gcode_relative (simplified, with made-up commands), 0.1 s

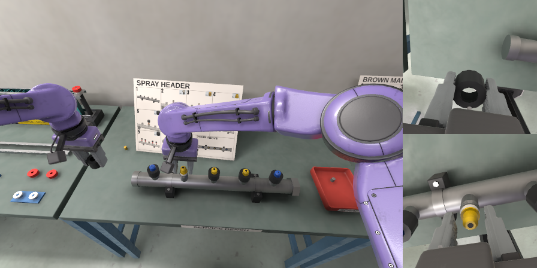R 454 91 126, 0 0 -100, 0 -100 0, 38. L 424 344 182, 0 0 -100, 0 -100 0, 37. Base. Head 5 46. Camera 130 7 627, 69 5 -72, 8 -100 0

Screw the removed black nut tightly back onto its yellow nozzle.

T1 G91 G1 X0.0 Y0.1 Z6.4
T2 G91 G1 X0.0 Y0.0 Z0.0 A0.0 B0.0 C0.0 S27.1
